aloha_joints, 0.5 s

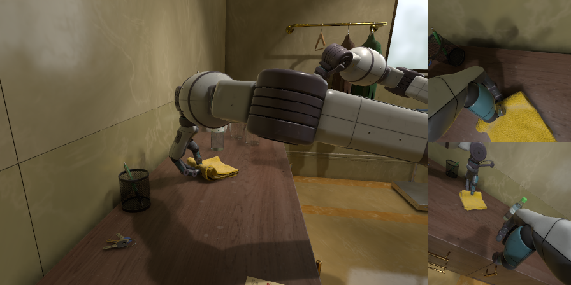R joints 140 28 -79 110 -98 75 -134, 676 107 193, 0 0 -100, 77 64 0, 30, tips 21 33 153, 30 83 155, 6 83 154. L joints -21 117 52 81 103 -85 102, 774 531 36, -1 -56 -83, -2 -83 56, 3, tips 22 -42 153, 30 -66 154, 5 -64 154. Torso joints 278. Camera 22 978 387, 79 -55 -28, -57 -82 0
[-0.367, 2.044, 0.913, 1.419, 1.791, -1.485, 1.776, 0.02, 0.022, -0.042, 0.153, 0.030, -0.066, 0.154, 0.005, -0.064, 0.154, 2.444, 0.495, -1.386, 1.913, -1.718, 1.308, -2.347, 0.25, 0.021, 0.033, 0.153, 0.030, 0.083, 0.155, 0.006, 0.083, 0.154, 0.278]

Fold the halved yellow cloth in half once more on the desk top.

[-0.368, 2.038, 0.912, 1.417, 1.794, -1.478, 1.777, 0.00, 0.024, -0.070, 0.144, 0.029, -0.052, 0.148, 0.006, -0.057, 0.151, 2.443, 0.495, -1.386, 1.912, -1.718, 1.309, -2.347, 0.25, 0.021, 0.033, 0.153, 0.030, 0.084, 0.154, 0.005, 0.083, 0.154, 0.278]
